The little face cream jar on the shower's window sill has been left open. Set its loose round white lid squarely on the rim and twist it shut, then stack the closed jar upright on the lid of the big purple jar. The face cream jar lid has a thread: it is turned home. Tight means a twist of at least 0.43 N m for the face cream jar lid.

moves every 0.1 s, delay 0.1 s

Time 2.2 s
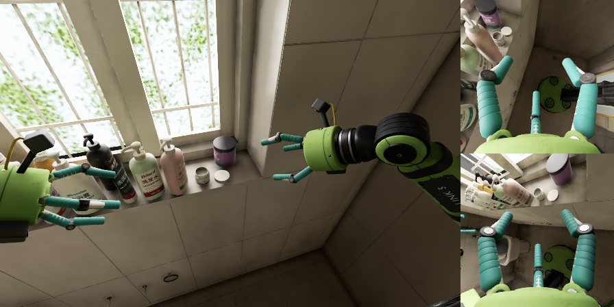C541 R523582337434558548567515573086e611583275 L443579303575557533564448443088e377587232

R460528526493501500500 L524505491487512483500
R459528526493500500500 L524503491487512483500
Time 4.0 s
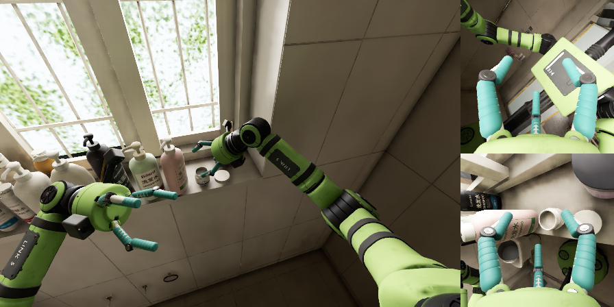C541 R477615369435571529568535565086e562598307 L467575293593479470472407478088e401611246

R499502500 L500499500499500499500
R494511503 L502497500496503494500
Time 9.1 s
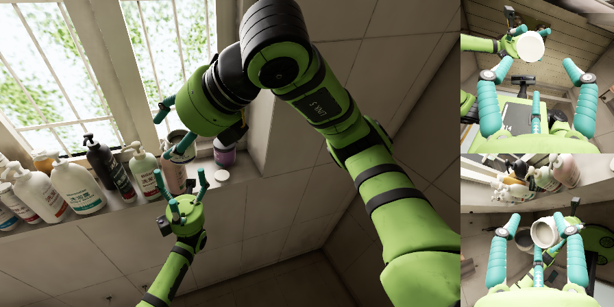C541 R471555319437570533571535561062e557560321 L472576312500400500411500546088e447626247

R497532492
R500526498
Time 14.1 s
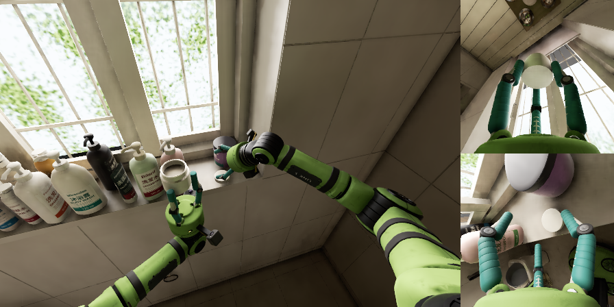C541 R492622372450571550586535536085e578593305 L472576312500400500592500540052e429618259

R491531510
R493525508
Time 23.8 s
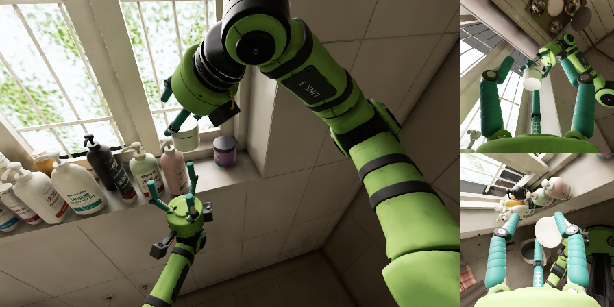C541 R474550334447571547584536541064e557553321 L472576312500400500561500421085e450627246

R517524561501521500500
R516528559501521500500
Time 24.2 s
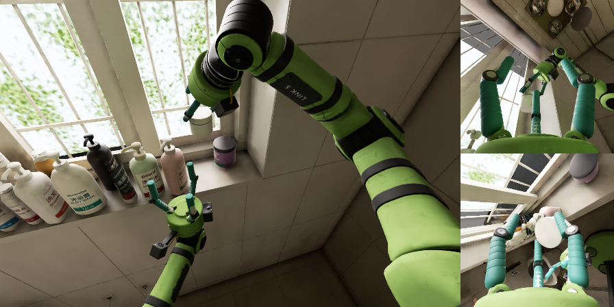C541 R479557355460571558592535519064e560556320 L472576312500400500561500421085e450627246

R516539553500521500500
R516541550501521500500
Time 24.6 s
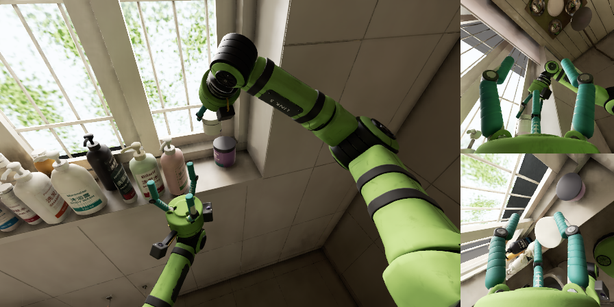C541 R485570373476571566594535497064e559561320 L472576312500400500561500421085e450627246

R514542543501519500500
R513539539501517500500
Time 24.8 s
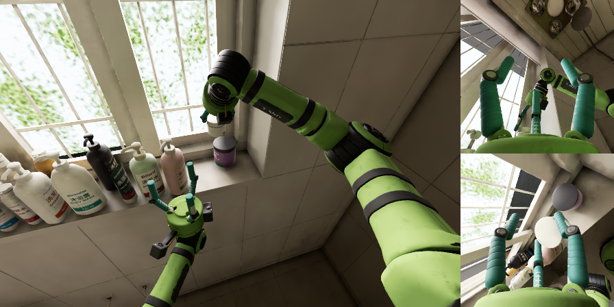C541 R488577381484571568593535486064e557564320 L472576312500400500561500421085e450627246

R510535533501515500500
R509530528500513500500
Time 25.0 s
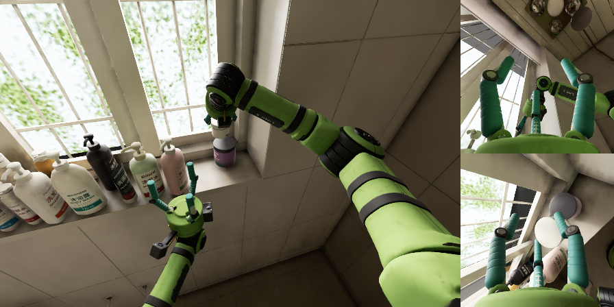C541 R490583388491571570591535476064e555567320 L472576312500400500561500421085e450627246

R506523519500510500500
R504513511
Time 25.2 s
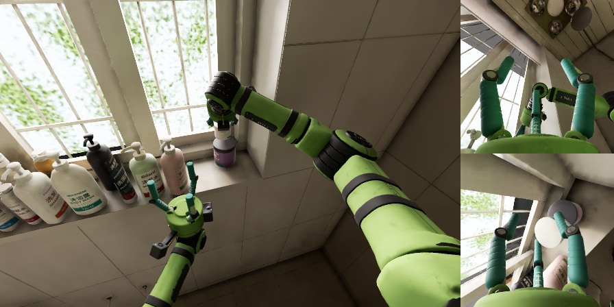C541 R492589393497571571588535469064e553568320 L472576312500400500561500421085e450627246

hold
hold
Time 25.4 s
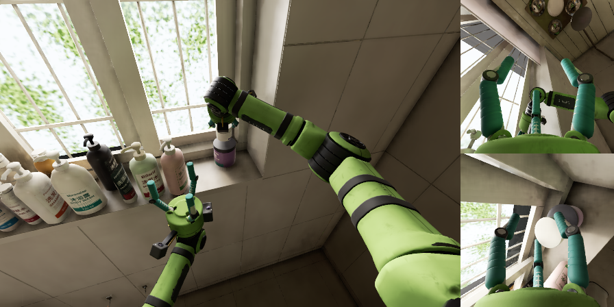C541 R493592396500571570587535464064e551569320 L472576312500400500561500421085e450627246

R499500499
hold
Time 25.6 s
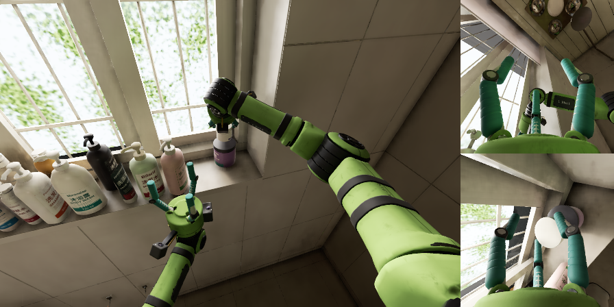C541 R493592396501571571587535464064e551569320 L472576312500400500561500421085e450627246

R499501500
R500507504
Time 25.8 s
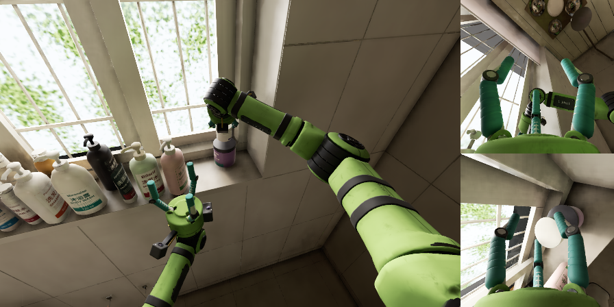C541 R493592396500571571587535464064e550569321 L472576312500400500561500421085e450627246

R500514508
R501519509
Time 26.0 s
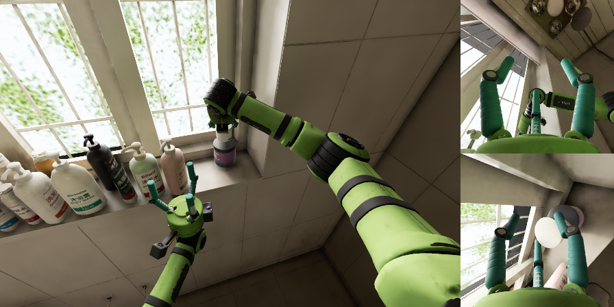C541 R493593396500571571587535464064e551570320 L472576312500400500561500421085e450627246

R500520508
R500517504
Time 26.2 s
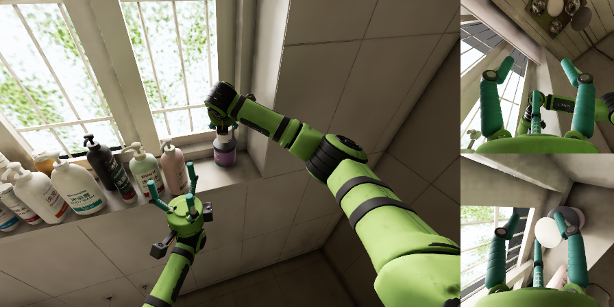C541 R493597398501571570587535464064e550571320 L472576312500400500561500421085e450627246

R500513501
R500508499
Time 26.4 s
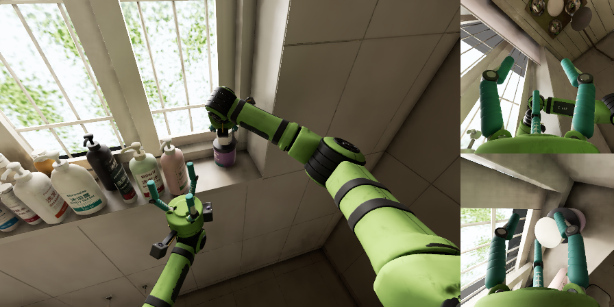C541 R493599399500571571587535464064e549572320 L472576312500400500561500421085e450627246

hold
R500501500
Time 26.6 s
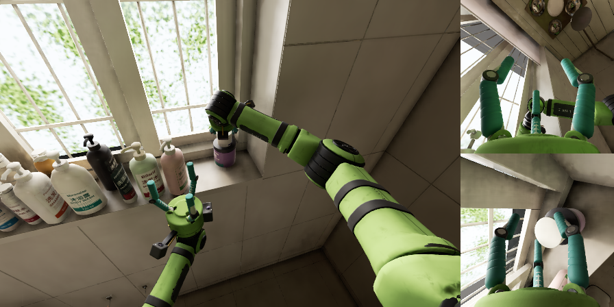C541 R493601399500571571587535465064e550573320 L472576312500400500561500421085e450627246

hold
hold
R500501500500500500515
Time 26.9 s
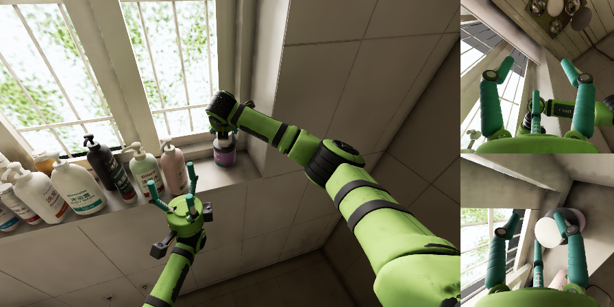C541 R493601399500571571587535464064e550573320 L472576312500400500561500421085e450627246

hold
hold
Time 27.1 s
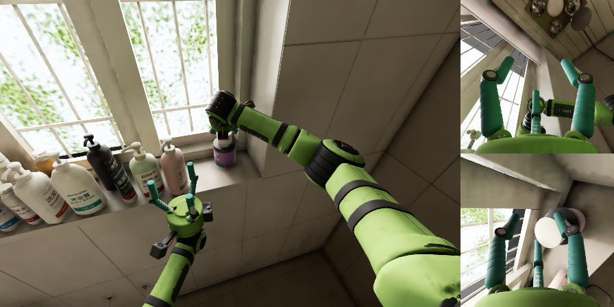C541 R493601399500571571587535464065e550573320 L472576312500400500561500421085e450627246

hold
R500499499
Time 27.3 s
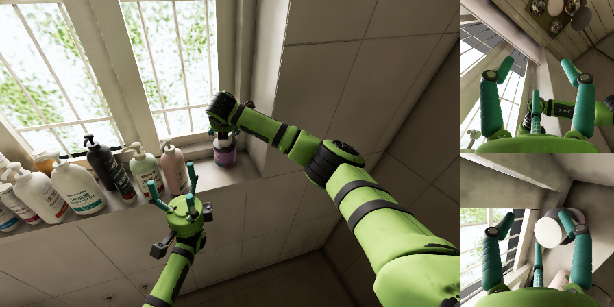C541 R493601399500571571587535464080e550573320 L472576312500400500561500421085e450627246

R500493492
R500485483
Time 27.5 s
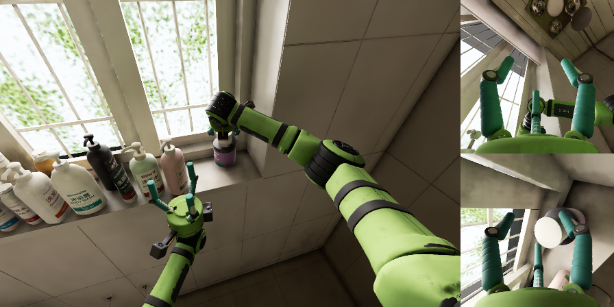C541 R493601399500571571587535464080e550573320 L472576312500400500561500421085e450627246

R500475473
R501469466
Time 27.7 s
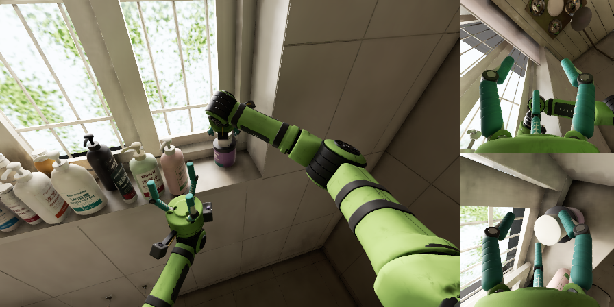C541 R493600397500571571587535465080e551573320 L472576312500400500561500421085e450627246

R501467463
R501467463
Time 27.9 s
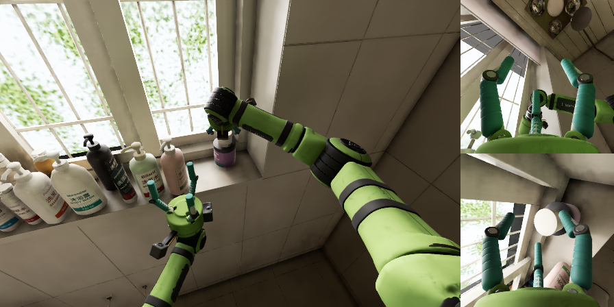C541 R493595392500570571587536465080e553572320 L472576312500400500561500421085e450627246

R500471467e508483502
R500475472e508479502
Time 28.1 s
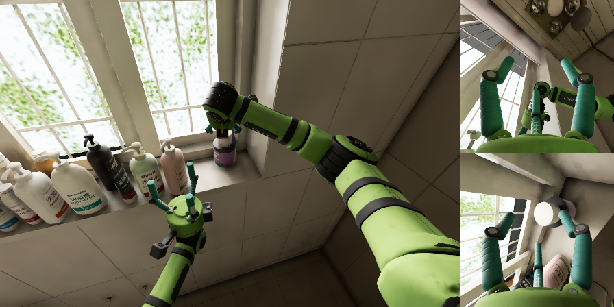C541 R493589385500570571587536465080e555570320 L472576312500400500561500421085e450627246

R500483481e505481502
hold
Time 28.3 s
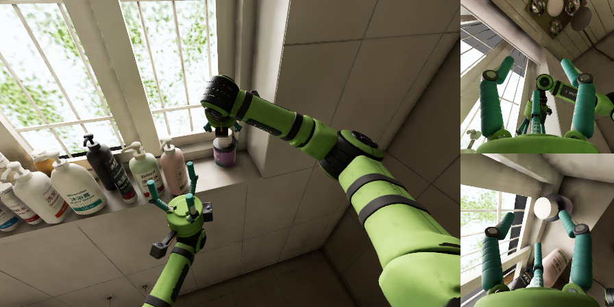C541 R493584380500570571587536465080e556567320 L472576312500400500561500421085e450627246

hold
hold
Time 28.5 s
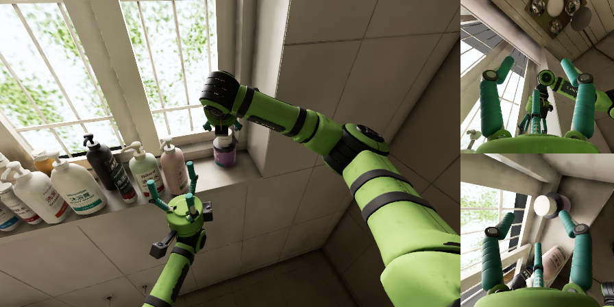C541 R493582378500570571587535465080e557564321 L472576312500400500561500421085e450627246

hold
R500500500
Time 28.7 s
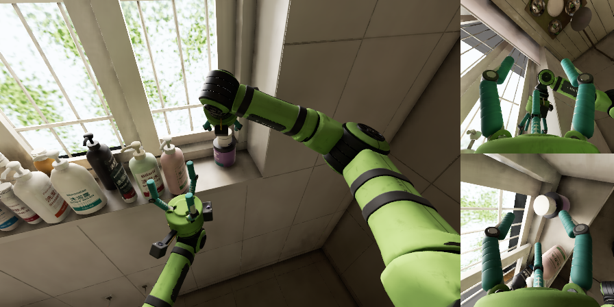C541 R493582378500571571587535464080e557564321 L472576312500400500561500421085e450627246

hold
hold
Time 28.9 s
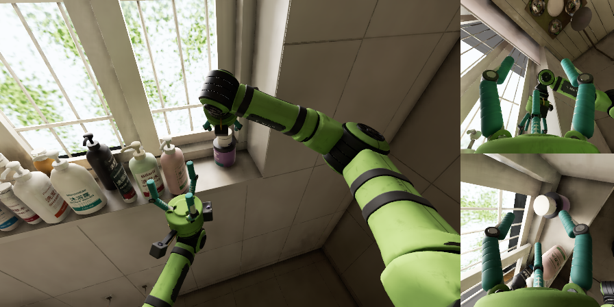C541 R493582378500571571587535464080e557564321 L472576312500400500561500421085e450627246

hold
hold
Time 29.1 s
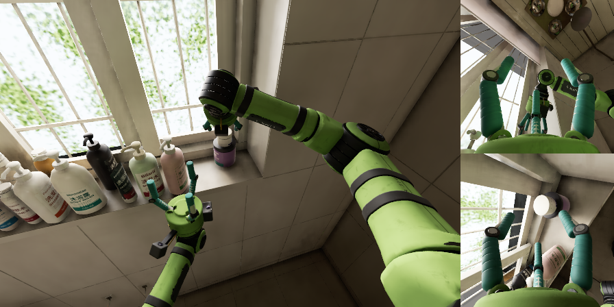C541 R493582378500571571587535464080e557564321 L472576312500400500561500421085e450627246

hold
hold
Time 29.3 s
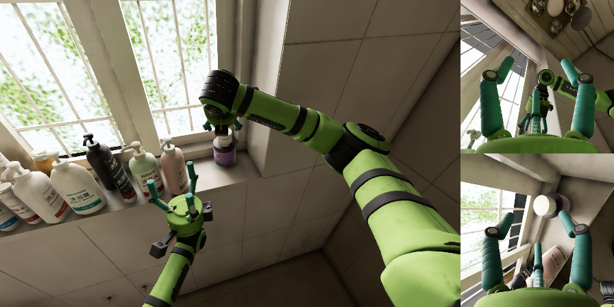C541 R493582378500571571587535464080e557564321 L472576312500400500561500421085e450627246

hold
hold
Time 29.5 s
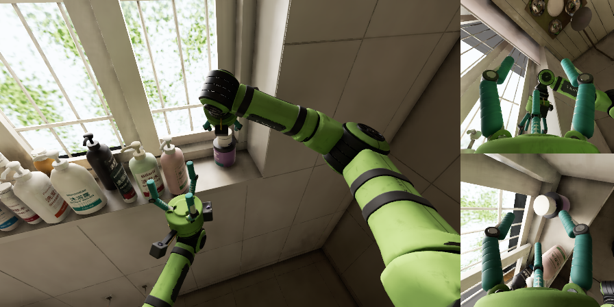C541 R493582378500571571587535464080e557564321 L472576312500400500561500421085e450627246

hold
hold
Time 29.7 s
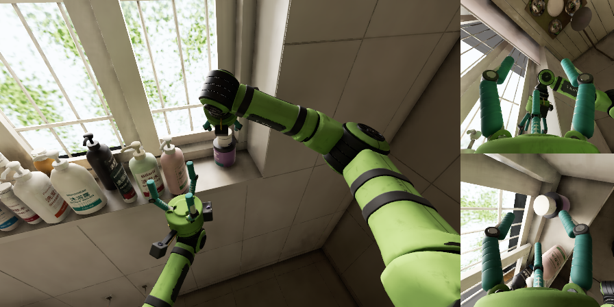C541 R493582378500571571587535464080e557564321 L472576312500400500561500421085e450627246

done
